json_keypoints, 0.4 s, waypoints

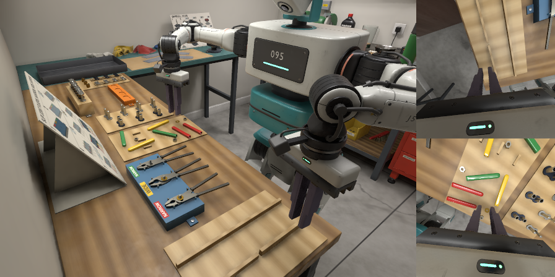R 323 -338 70, 0 1 -100, 33 -94 0, 25. L 402 327 113, 0 0 -100, -13 -99 0, 15. Base. Camera 763 508 521, -50 -69 -53, -81 58 1
{"right": {"points": [322.9, -338.9, 189.8, 315.8, -316.9, 69.9, 331.0, -359.7, 69.7]}, "left": {"points": [402.0, 327.5, 233.4, 399.2, 310.0, 113.4, 403.9, 344.9, 113.4]}, "base": [0.0, 0.0, 0.000]}

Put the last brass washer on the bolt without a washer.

{"right": {"points": [313.9, -352.3, 170.0, 305.8, -331.3, 50.0, 321.4, -374.0, 50.1]}, "left": {"points": [401.8, 327.3, 233.3, 399.2, 309.9, 113.3, 403.8, 344.8, 113.3]}, "base": [0.0, 0.1, 0.000]}
